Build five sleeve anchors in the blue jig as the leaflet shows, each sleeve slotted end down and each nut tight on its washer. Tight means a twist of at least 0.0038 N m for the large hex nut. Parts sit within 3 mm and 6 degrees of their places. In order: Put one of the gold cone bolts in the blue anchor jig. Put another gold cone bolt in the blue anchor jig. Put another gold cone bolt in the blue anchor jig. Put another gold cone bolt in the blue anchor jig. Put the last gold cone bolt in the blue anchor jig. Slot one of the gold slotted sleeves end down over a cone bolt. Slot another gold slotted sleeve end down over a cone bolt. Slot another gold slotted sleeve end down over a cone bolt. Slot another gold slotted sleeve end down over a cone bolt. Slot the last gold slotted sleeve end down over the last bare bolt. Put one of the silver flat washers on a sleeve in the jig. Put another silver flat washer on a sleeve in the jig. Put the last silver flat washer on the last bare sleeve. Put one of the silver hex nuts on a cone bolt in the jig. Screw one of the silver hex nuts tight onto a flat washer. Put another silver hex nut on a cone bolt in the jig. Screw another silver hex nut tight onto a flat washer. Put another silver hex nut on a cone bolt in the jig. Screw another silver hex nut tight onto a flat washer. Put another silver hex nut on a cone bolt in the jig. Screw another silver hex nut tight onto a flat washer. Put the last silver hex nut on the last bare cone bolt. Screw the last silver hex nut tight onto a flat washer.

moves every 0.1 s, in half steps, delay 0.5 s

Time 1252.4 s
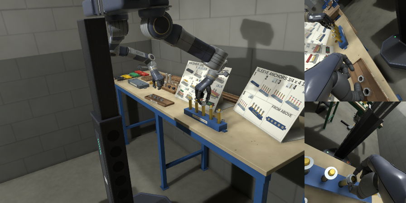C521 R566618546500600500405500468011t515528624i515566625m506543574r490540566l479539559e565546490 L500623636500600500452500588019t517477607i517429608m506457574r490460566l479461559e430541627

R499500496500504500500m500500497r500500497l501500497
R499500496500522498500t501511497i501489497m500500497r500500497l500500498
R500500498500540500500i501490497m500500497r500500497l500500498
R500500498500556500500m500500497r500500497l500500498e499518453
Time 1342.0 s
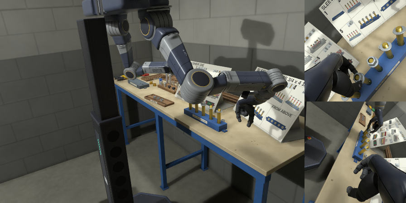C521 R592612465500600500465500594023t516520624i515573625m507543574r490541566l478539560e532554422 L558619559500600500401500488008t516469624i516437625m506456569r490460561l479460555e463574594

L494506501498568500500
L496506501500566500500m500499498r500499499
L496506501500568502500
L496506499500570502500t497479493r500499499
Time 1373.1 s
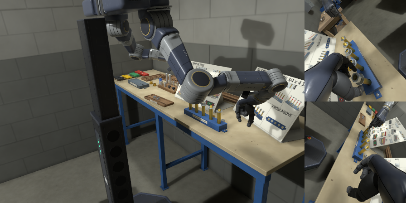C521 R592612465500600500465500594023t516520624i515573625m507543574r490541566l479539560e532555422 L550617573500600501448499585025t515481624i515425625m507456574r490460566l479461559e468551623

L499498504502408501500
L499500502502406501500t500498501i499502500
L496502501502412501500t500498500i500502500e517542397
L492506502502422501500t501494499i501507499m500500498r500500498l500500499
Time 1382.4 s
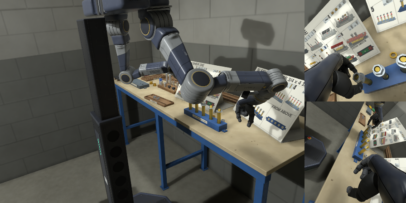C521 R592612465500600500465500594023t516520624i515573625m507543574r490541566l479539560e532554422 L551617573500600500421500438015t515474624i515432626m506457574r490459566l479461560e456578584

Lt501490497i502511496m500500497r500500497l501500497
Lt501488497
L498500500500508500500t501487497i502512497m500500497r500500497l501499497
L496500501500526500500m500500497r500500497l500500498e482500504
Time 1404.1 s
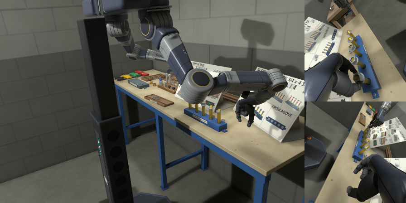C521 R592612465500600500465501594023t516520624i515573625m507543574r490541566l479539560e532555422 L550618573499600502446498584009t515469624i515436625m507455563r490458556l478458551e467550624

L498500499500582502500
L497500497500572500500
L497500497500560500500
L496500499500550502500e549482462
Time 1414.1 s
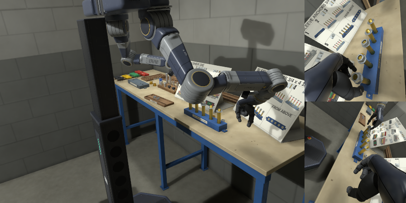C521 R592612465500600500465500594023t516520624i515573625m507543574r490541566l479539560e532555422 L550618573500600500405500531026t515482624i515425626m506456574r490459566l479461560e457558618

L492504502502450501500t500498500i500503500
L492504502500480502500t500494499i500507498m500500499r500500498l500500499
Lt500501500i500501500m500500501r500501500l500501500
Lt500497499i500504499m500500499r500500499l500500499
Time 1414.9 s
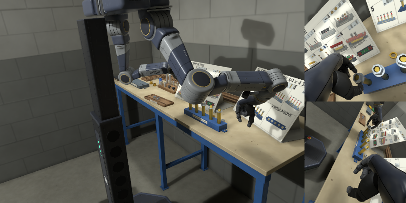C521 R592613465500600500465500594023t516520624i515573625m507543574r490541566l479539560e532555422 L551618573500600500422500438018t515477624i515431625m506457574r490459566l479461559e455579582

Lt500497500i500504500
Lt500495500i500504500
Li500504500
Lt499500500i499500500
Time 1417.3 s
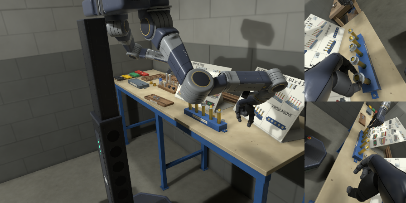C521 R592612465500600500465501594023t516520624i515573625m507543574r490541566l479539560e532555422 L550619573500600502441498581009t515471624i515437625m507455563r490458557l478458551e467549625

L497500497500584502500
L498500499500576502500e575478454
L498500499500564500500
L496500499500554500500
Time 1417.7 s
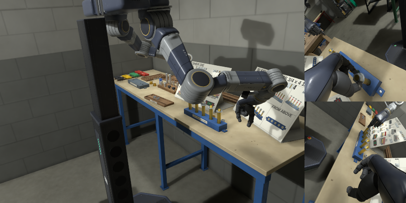C521 R592612465500600500465501594023t516520624i515573625m507543574r490541566l479539560e532555422 L550619573501600500502500600009t515470624i515437625m507455563r490458556l478458551e482547621

L496500501500544502500t501491498i502509498
L496500499500528502500t500496499i500504499
L496500499t500501500i500499500
Lt500502500i500498500
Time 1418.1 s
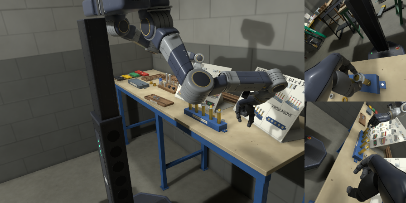C521 R592613465500600500465500594023t516520624i515573625m507543574r490541566l479539560e532555422 L551619573500600500558500581009t515470624i515437625m507455563r490458556l478458551e499541612

Lt500503500i500497500
Lt500504500i500497500
Lt500508500i500492500m500501504r500500503l500502502
Lt500507500i500492500m500500506r500501504l501502503
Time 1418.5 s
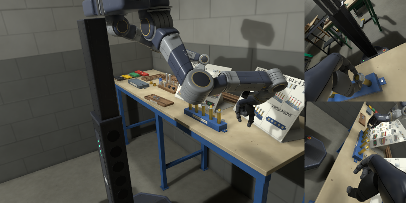C521 R592612465500600500465500594023t516520624i515573625m507543574r490541566l479539560e532555422 L550619573500600500578500562010t515471624i515436625m507455563r490458556l478458551e506539606

Lm500500506r500503504l501502506
Lm500500506r500501505
Lm500501505r500501505
L496498501500478500500r500500504l500500502e489498513
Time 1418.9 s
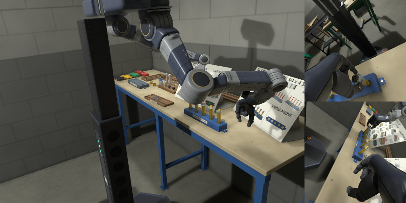C521 R592612465500600500465500594023t516520624i515573625m507543574r490541566l479539560e532555422 L550619573500600500578500562016t515475624i515433625m507455563r490458556l478458551e507539606

L496498501500452500500l500500502
L496498501500430498500m500500501r500500502
L496498501500416498500e427522550
L496498501500410500500
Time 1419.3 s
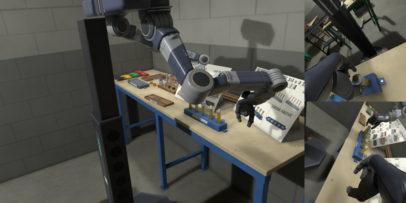C521 R592612465500600500465500594023t516520624i515573625m507543574r490541566l479539560e532555422 L550619573500600500578500562025t515481624i515425625m507456572r490460563l479461557e507539606

L496500501500406500500e411526541
L498500500500402498500
L498498500500402498500e408520528
L498498499500408500500
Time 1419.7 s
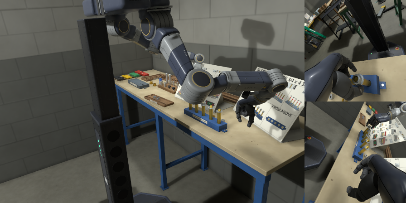C521 R592613465500600500465500594023t516520624i515573625m507543574r490541566l479539560e532555422 L550619573500600501546500589025t515481624i515425625m507457574r490460566l479461559e499542612

L496500499500414500500e430526500
L498500499500416500500e433540485
L498498499500418498500
L498498499500420498500
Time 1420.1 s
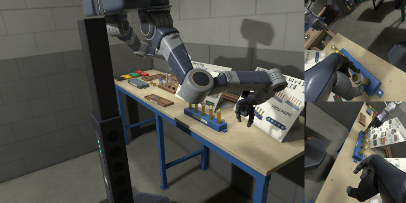C521 R592612465500600500465500594023t516520624i515573625m507543574r490541566l479539560e532555422 L550619573500600501466499594025t515481624i515425625m507457574r490460566l479461559e475548623

L500500498500418500500
L500500500502414501500
L499500502502410501500
L499500504502406500500
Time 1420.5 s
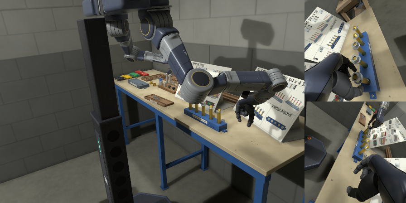C521 R592612465500600500465500594023t516520624i515573625m507543574r490541566l479539560e532555422 L550619573500600500416499555025t515481624i515425625m507457574r490460566l479461559e460555621

L497502503502410501500t500499500i500501500
L492504502502420501500t500494499i500506499m500500499r500500498l500500499e529526421
L492506502502444501500t500496500i500504500m499500500r499500500l500500501
L494504501502476501500l501500500
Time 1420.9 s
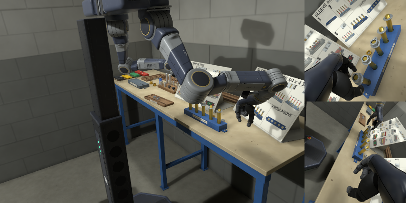C521 R592612465500600500465501594023t516520624i515573625m507543574r490541566l479539560e532555422 L551618572500600499400500493025t515481624i515425625m507457574r490460566l479461559e451572600

L495502503t501494499i501506499m500500498r500500498l500500499
Lt500499500i500502500m500499500r501500500l500500499
Lt500502501i500499501m500500501l500500501
L496500499500500500500t499499501i499501501m500500502r500500501l500500501
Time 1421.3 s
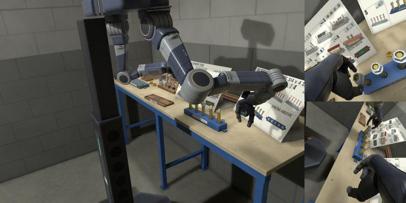C521 R592613465500600500465500594023t516520624i515573625m507543574r490541566l479539560e532555422 L551618573501600500418500442020t515478624i515429625m507457574r490460565l479461559e453579583

Li500504500
Lt500495500i500506500
Lt500495500i500506500
Lt500495500i500505500
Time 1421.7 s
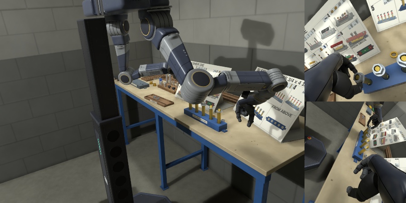C521 R592612465500600500465501593023t516520624i515573625m507543574r490541566l479539560e532555422 L551618573500600501422500438017t515475624i516431625m506457573r491460565l479461559e455579582

Lt500499500i500502500
Lt501491498i501511497m500500499r500500499l500500499
Lt502483494i503519493m500500497r500500497l501500497
Lt502478492i504523491
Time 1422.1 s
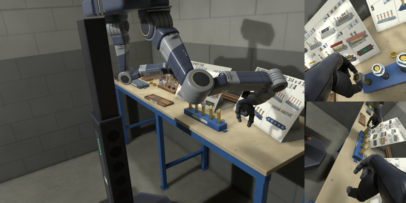C521 R592613465500600500465500594023t516520624i515573625m507543574r490541566l479539560e532555422 L551618573500600501422500438011t515472624i515435626m506457574r490460566l479461560e455579582

Lt502478492m500500497r500500497l501499497
L496500501500510500500t502477492i504522491m500500497r500500497l501500498
L496500501500526500500m500500497l500500498e485498506
L496500501498542500500i503523491m500500497r500500497l500500498
L496502501498558500500e479484552
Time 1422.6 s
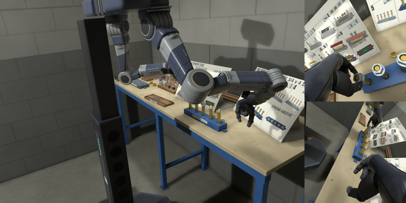C521 R592612465500600500465500594023t516520624i515573625m507543574r490541566l479539560e532555422 L551618573500600501422500438009t515471624i515437626m506457573r490460565l479461558e455579582

L496502501500566500500t503477492m500500497r500499497l500499498
L494502501500568500500
L496504499498568500500m500500497l500499498
L496504499499568502500
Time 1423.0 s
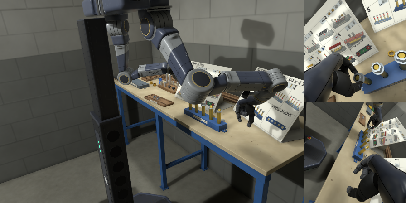C521 R592612465500600500465500594023t516520624i515573625m507543574r490541566l479539560e532555422 L551619573500600501416500445008t515470624i517438625m506457569r490460561l479461555e453579582

L496506499500568502500m500499498r499499499l500499499
L496506499499568502500
L494506499499568502500
L496508499499568502500t498477492m500499499r500498499
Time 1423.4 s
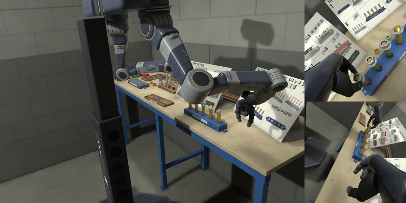C521 R592612465500600500465500594023t516520624i515573625m507543574r490541566l479539560e532555422 L550619573500600501401500490008t516470624i515438625m506456566r490460558l479460553e450574597

L496508499500568502500
L496508501500570502500
L496508499499570502500
L495508497499570502500t497477492
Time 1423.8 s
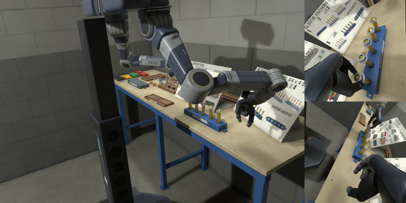C521 R592612465500600500465500594023t516520624i515573625m507543574r490541566l479539560e532555422 L550619573500600501408500540009t518470624i515438625m507456563r490459557l478458551e457559617

L493508497500570502500e566490485
L494508499500570502500
L496508499500570502500
L496508499500570502500t496477492
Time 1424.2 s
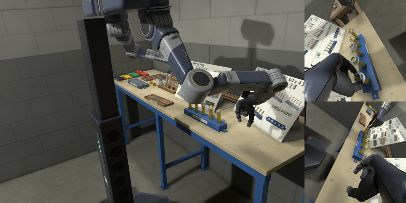C521 R592612465500600500465500594023t516520624i515573625m507543574r490541566l479539560e532555422 L551619573501600501440500580009t518470624i515438625m507455563r490457556l478458551e468549625

L496506499500562502500e569482470
L494506499502550501500
L494506499502532501500
L496506499500514502500
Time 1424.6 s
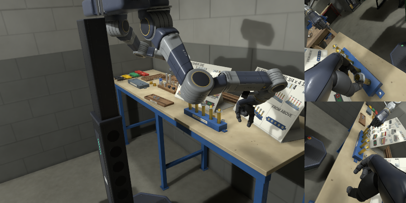C521 R592612465500600500465500594023t516520624i515573625m507543574r490541566l479539560e532555422 L550619573501600500487500599009t518470624i515438625m507455563r490457556l478458551e480546622

hold
hold
L494504499
L496502499t498483495i503517494
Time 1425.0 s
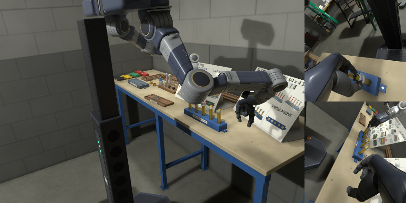C521 R592613465500600500465500594023t516520624i515573625m507543574r490541566l479539560e532555422 L551619573501600500532500595009t516470624i515438625m507455563r490457556l478458551e493543616

Lt499494499i501506499
L495502497t501501500i500499500
Lt501502500i500498500
Lt501503500i500497500
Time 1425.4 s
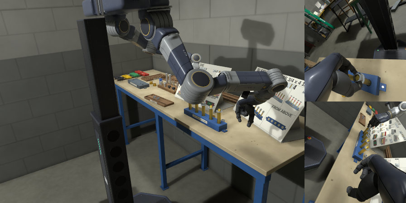C521 R592612465500600500465500594023t516520624i515573625m507543574r490541566l479539560e532555422 L551619573500600499537500593009t516470624i515438625m507455563r490457556l478458551e495543615

Lt500503500i500496500
Lt500508500i500491500m500501505r500502503l500501501
Lt500508500m500501506r500502506l501502505
Lt500504500i500496500m500500506r500501504l500501504
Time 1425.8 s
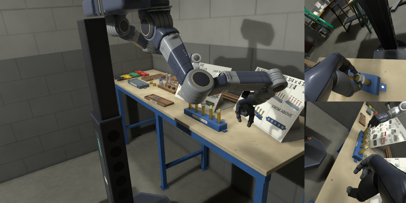C521 R592612465500600500465500594023t516520624i515573625m507543574r490541566l479539560e532555422 L550619573500600500537500593011t515472624i515437626m507455563r490457556l478458551e495543615

Li500499500m500500506r500500502l500501503
Lm500501505r500500502l500500502
L498494500m500501504
L498488500r500500502l500500502
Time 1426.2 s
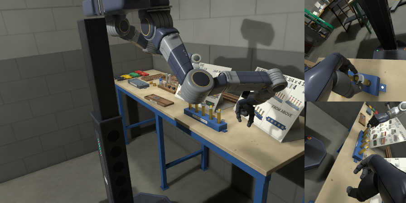C521 R592612465500600500465500594023t516520624i515573625m507543574r490541566l479539560e532555422 L550619573500600500538500593018t516476624i515431626m507455564r490458557l478459551e495543615

L497480503r500500502
L495476503r500500502l500500502
L490474509500494500500r500500502
L485474516500490500500r500501502l501501501
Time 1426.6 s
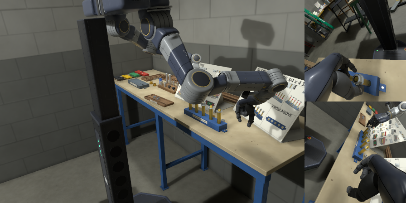C521 R592612465500600500465500594023t516520624i515573625m507543574r490541566l479539560e532555422 L550619573500600500538500593024t516480624i515427626m507456573r490459562l478460556e495543615

L479476525500484500500e468488528
L473482535500478500500
L467490543500472500500
L462496548500468500500
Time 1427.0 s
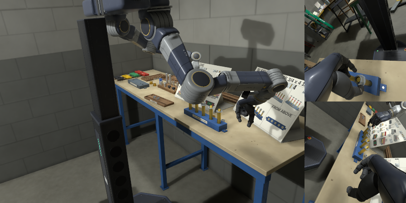C521 R592612465500600500465500594023t516520624i515573625m507543574r490541566l479539560e532555422 L550615573500600500538500593023t516480624i515427626m507457574r490459564l478460558e494541617

L461498552500468500500
L461496552500468500500e427500521
L460496550500466500500
L460496550500466500500
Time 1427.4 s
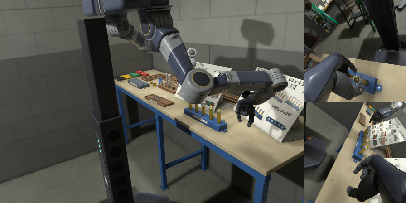C521 R592612465500600500465500594023t516520624i515573625m507543574r490541566l479539560e532554422 L546610579500600500526500597023t516480624i515427626m507457574r490460566l479461559e486540623

L460498550500466500500e428502509
L460500550500466500500
L460502550500466500500
L462506548500466500500
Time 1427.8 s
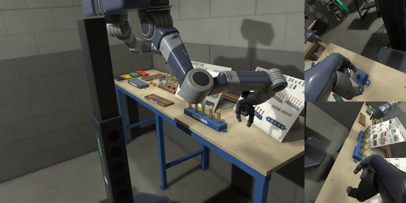C521 R592612465500600500465500594023t516520624i515573625m507543574r490541566l479539560e532554422 L539610590500600500501500600023t516480624i515427626m507457574r490460566l479461559e470541629

L464514547500466500500e444502490
L466518547500466500500
L466524547500466500500
L467528543500466500500
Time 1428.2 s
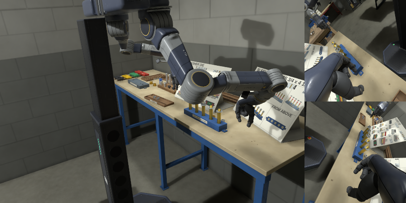C521 R592612465500600500465500594023t516520624i515573625m507543574r490541566l479539560e532555422 L530609601500600500475500597023t516480624i515427626m507457574r490460566l479461559e453542631

L467530543500466500500
L467532543502466500500
L469532542502468500500e466510479
L469530542500468500500
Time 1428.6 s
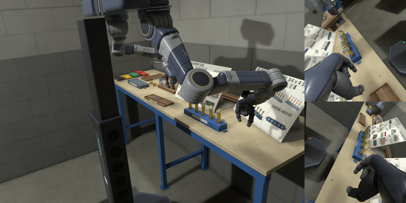C521 R592612465500600500465501594023t516520624i515573625m507543574r490541566l479539560e532555422 L523612612500600500450500587023t516480624i515427626m507457574r490460566l479461559e439543628

L469530542500468500500
L468532540500470500500
L470532540500474500500
L470532540502480500500i500499500e493508487
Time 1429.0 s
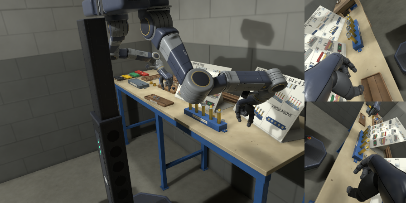C521 R592612465500600500465501594023t516520624i515573625m507543574r490541566l479539560e532555422 L516619622500600500429500570023t516480624i515427626m507457574r490460566l479461559e429547622

L473530535502486500500
L474528531500490500500t500501500i500499500
L479526525500494500500i500499500
L484520520
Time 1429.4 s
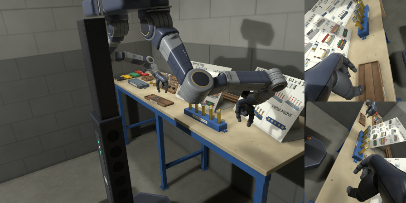C521 R592612465500600500465501594023t516520624i515573625m507543574r490541566l479539560e532555422 L509626632500600500414500551023t516480624i515427626m507457574r490460566l479461559e423550617

L489514513
L492508510500498500500
hold
L498500500
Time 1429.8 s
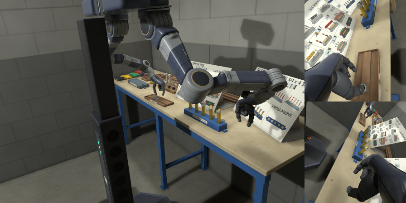C521 R592612465500600500465501594023t516520624i515573625m507543574r490541566l479539560e532554422 L504633640500600500408500540024t516480624i515426626m507457574r490460566l479461559e422552615

hold
hold
hold
hold
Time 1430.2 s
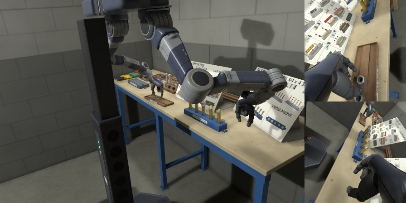C521 R592612465500600500465501594023t516520624i515573625m507543574r490541566l479539560e532554422 L501637644500600500408500539025t516481624i515425626m507457574r490460566l479461559e423554614

L500498498
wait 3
L498502499
L498506499
L498510499
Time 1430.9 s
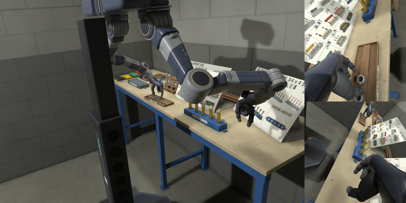C521 R592612465500600500465501594023t516520624i515573625m507543574r490541566l479539560e532554422 L501637644500600500408500538025t516481624i515425626m507457574r490460566l479461559e424554614

L500512498t500499500i500501500
L500514498
L498514499t500498500i500502500
L498510500t499500500i500501500
L496506501
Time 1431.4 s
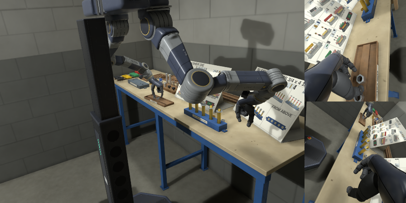C521 R592612465500600500465501594023t516520624i515573625m507543574r490541566l479539560e532554422 L501638644500600500408500538025t516481624i515425626m507457574r490460566l479461559e424554614

L498502500
hold
L498502499
hold
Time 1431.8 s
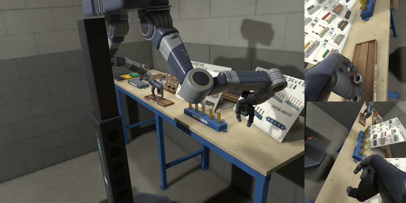C521 R592612465500600500465501594023t516520624i515573625m507543574r490541566l479539560e532554422 L501641643500600500408500538023t516480624i515427626m507457574r490460566l479461559e425556613

hold
Lt500495500i500505500
hold
Lt500495500i500505500
Lt500495500i500506500
Lt500496500i500507500
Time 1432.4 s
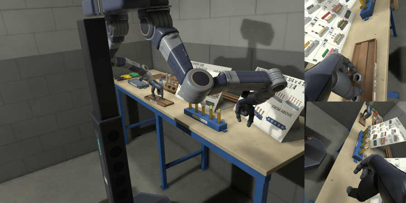C521 R592612465500600500465501594023t516520624i515573625m507543574r490541566l479539560e532554422 L501642644500600500408500538023t515480624i515427625m507457574r490460566l479461559e426556613

L496502501t500496500i500508500
Lt500496500i501509499
Lt500496500i501509499
Lt500499500i501505499
